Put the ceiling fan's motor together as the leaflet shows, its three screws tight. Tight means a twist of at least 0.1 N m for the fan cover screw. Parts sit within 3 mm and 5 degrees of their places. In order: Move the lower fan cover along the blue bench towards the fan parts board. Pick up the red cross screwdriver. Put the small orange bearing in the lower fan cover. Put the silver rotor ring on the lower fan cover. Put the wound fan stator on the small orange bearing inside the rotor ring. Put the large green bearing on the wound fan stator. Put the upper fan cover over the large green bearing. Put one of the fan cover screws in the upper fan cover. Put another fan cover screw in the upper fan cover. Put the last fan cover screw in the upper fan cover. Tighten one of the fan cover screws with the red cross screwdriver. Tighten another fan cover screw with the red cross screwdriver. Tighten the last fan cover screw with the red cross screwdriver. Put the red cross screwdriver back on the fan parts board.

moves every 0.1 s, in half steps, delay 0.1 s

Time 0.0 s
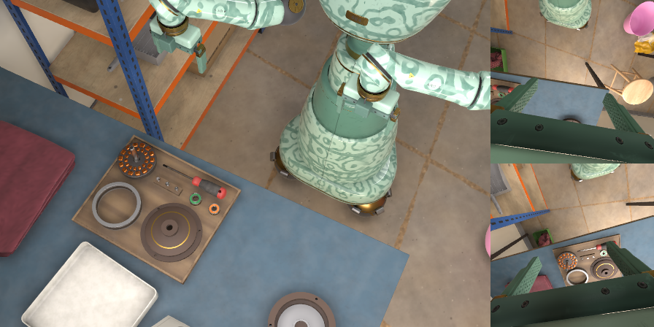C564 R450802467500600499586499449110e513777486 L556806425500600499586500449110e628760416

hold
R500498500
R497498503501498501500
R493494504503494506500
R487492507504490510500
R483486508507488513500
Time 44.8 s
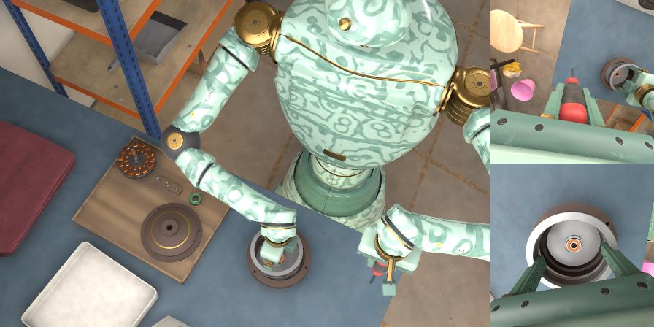C564 R508871366501600501539499592093e453806412 L559807338500600501408500540029e627773343

hold
hold
hold
R498496501
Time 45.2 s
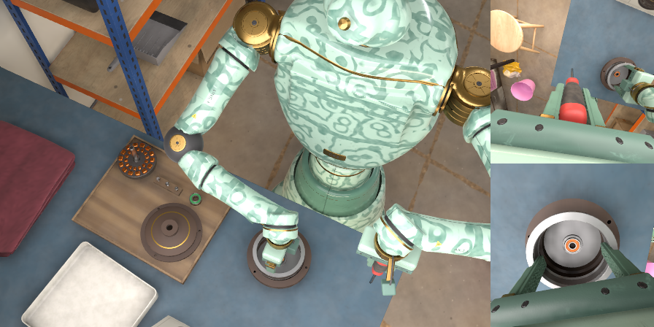C564 R508872366501600501539499592093e453807412 L559807338500600501408500540029e627773343

hold
hold
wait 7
R501502502
R504506502
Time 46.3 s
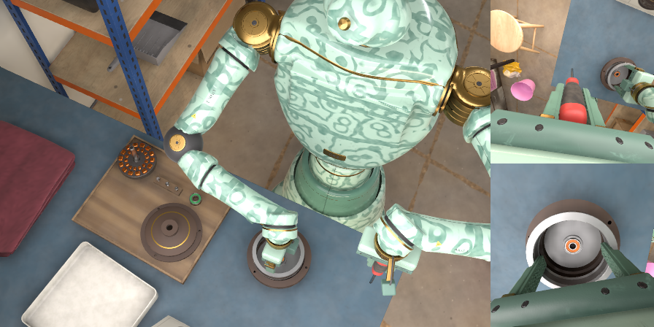C564 R508873367501600501539499592093e453807412 L559807338500600501408500540029e627773343

R504504502
R501500502
R500502503
R500504503
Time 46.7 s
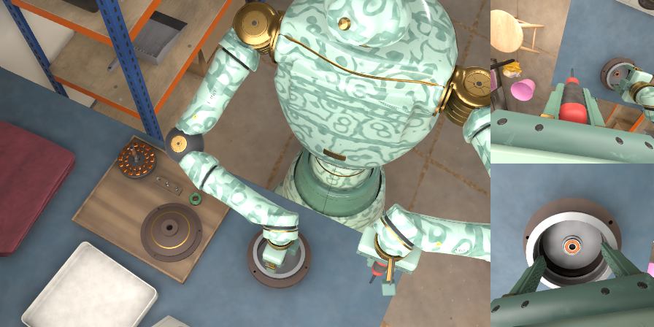C564 R508874367501600500539499592093e453808412 L559807338500600501408500540029e627773343

hold
hold
hold
hold
hold
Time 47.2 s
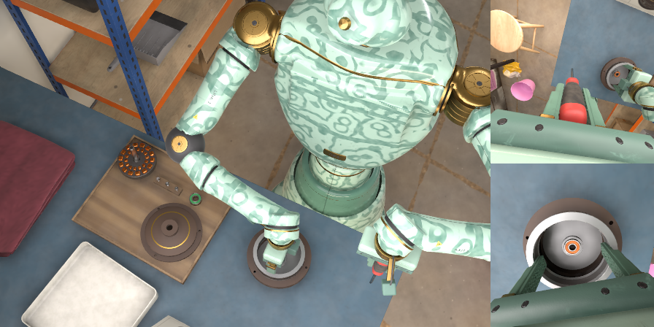C564 R508874367500600500539500592093e454808412 L559807338500600501408500540029e627773343

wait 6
R501494502502500496500
R503490500504500495500
hold
hold
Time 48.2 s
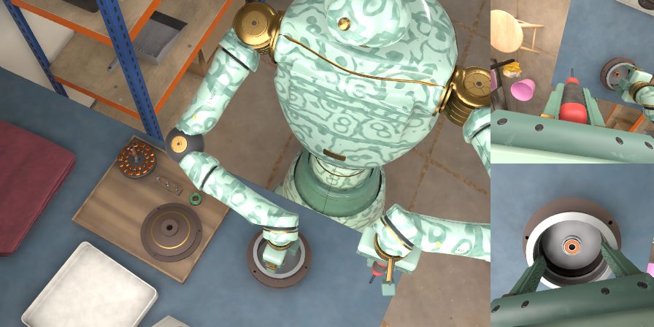C564 R508874367502600502539497592093e453808412 L559807338500600501408500540029e627773343

R501500502
R501504502
hold
hold
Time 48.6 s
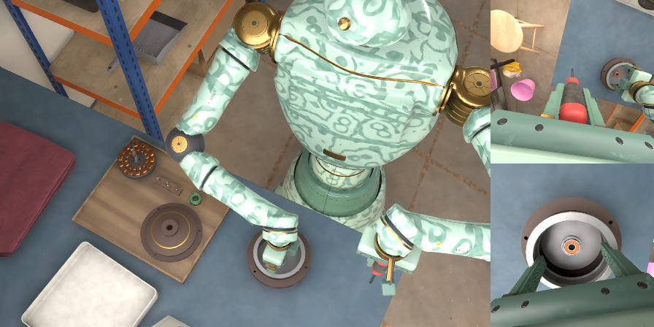C564 R509875367502600502539497592093e454808412 L559807338500600501408500540029e627773343

hold
hold
R500496500
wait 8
R501498502
R500508503
R500516503
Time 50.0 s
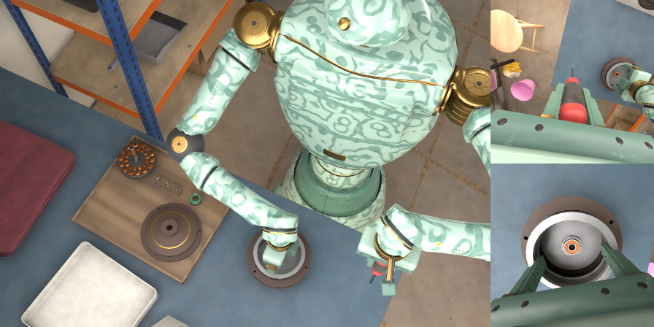C564 R509876367502600502539497592093e454809412 L559807338500600501408500540029e627773343

R498512501
R500502500
hold
hold
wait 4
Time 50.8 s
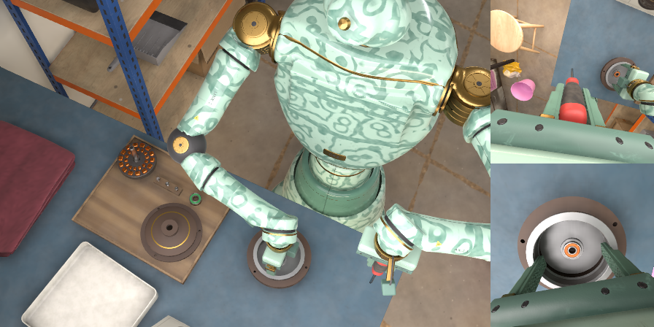C564 R508878367502600501539498592093e454810413 L559807338500600501408500540029e627773343

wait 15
R501496502500500500490
R501496502500500500490
R501496502502500499491
hold
R498490501
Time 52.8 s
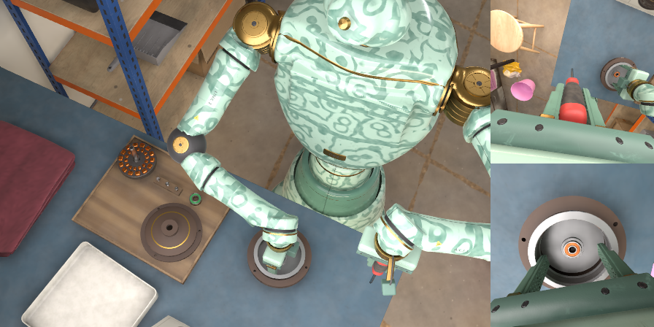C564 R508877367503600502539497592080e454810413 L559807339500600501408500540029e627773343

R498456501
R489430509498500501496
R462434529
R434454548500500500495
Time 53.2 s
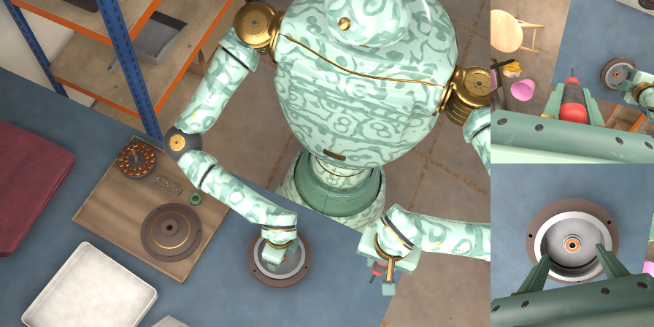C564 R507868368502600501539498592076e448803414 L559807338500600501408500540029e627773343

R418470561
R413478564502500499496
R412482565501500502500
R412484563501500502495
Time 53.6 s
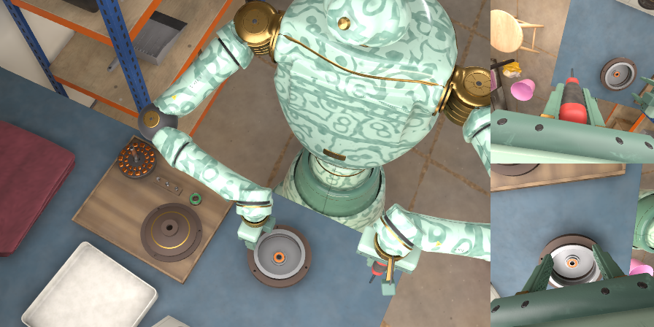C564 R487861382503600501539498592067e433798429 L559807339500600501408500540029e627773343

R410486564
R412486565501500502495
R413486567
R414486566500500500495
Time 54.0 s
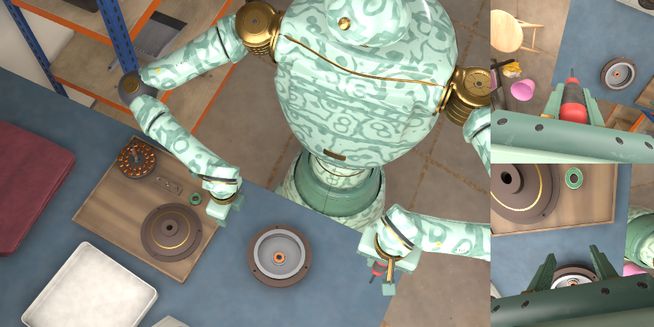C564 R471858393502600501539499592057e423793450 L559807339500600501408500540029e627773343

R413488564
R412486563501500502496
R409484562
R409480562500500500495
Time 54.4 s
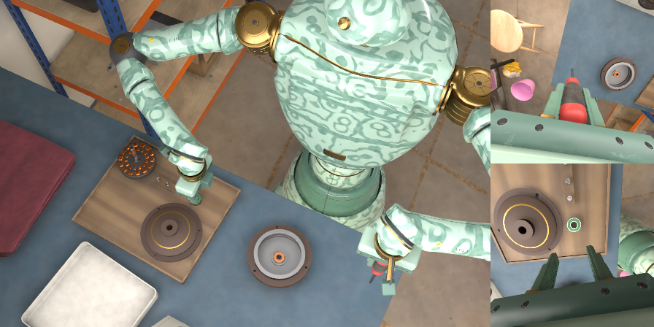C564 R453856406502600501539499592048e420785472 L559807339500600501408500540029e627773343

R412480563
R415482563500500500495
R416482562
R415482563501500502495
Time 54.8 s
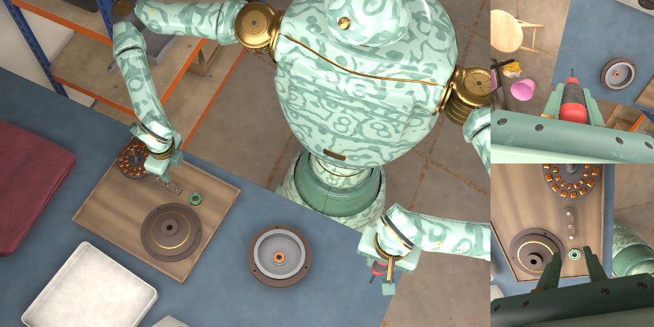C564 R434852419502600500539499592038e422777490 L559807339500600501408500540029e627773343

R413484564
R419490562
R432504552
R448514537
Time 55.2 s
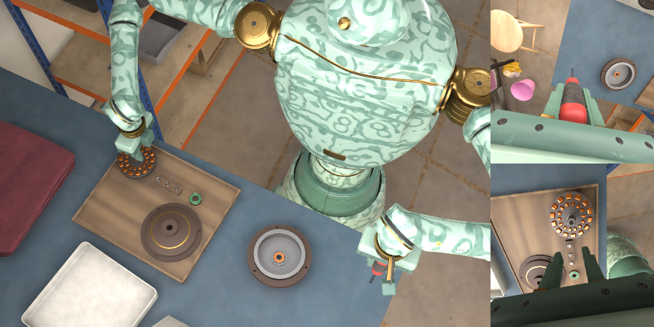C564 R415850433502600500539499592033e426771500 L559807339500600501408500540029e627773343

R472512519
R492504506498502501503
hold
hold
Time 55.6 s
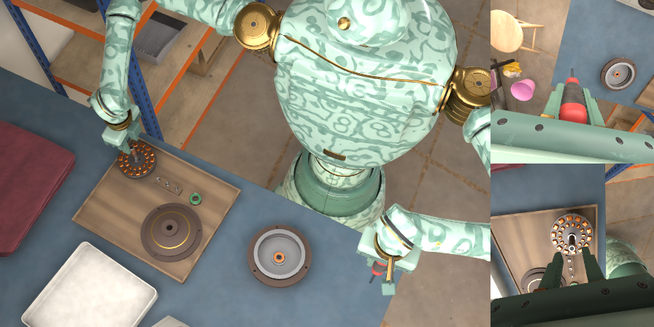C564 R412852436502600500540499592036e427770501 L559807339500600501408500540029e627773343

R500498500501500502494
hold
hold
hold
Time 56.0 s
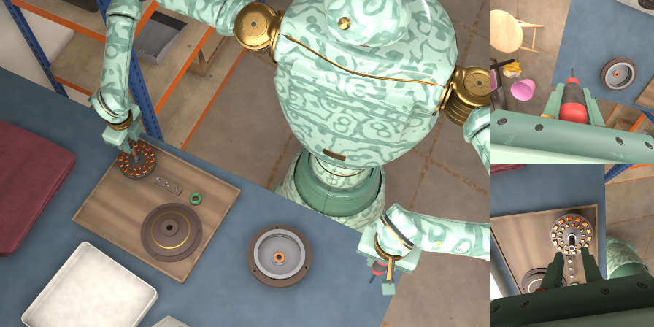C564 R412851436501600500540499592030e427770501 L559807339500600501408500540029e627773343

hold
R498524501
R496548501
R497564502
R498560501
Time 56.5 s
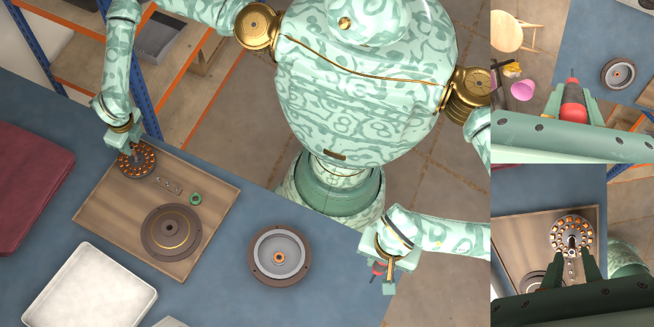C564 R411858436501600501540499592030e425772498 L559807339500600501408500540029e627773343

R498540501
R500516500
hold
hold
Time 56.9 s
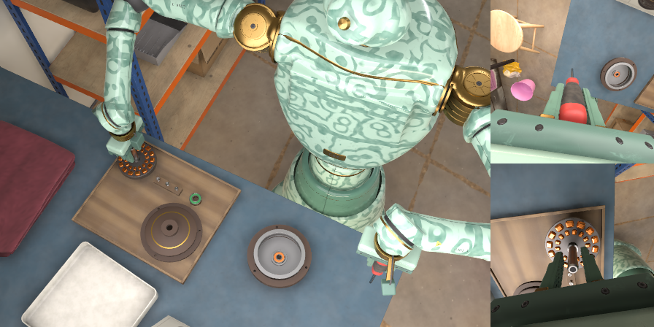C564 R411865436501600501540499592030e425774496 L559807339500600501408500540029e627773343

R501498502500500500470
hold
hold
hold
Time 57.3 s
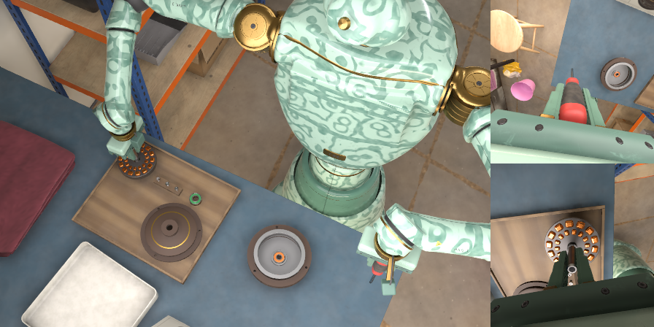C564 R411865436501600500540499592014e425774496 L559807339500600501408500540029e627773343

R500496500
R500478500
R500460500
R500462500
R503472500
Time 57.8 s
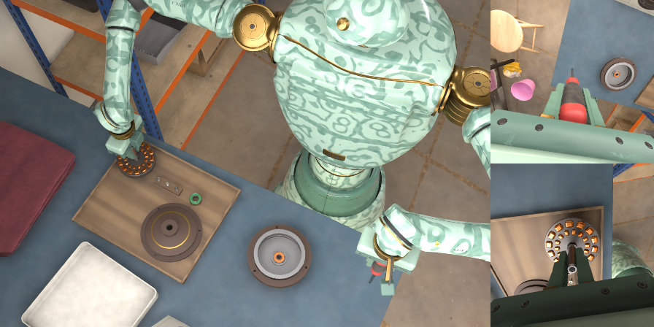C564 R410861436502600501540498592014e425773498 L559807338500600501408500540029e627773343

hold
hold
R520466487
R544444471
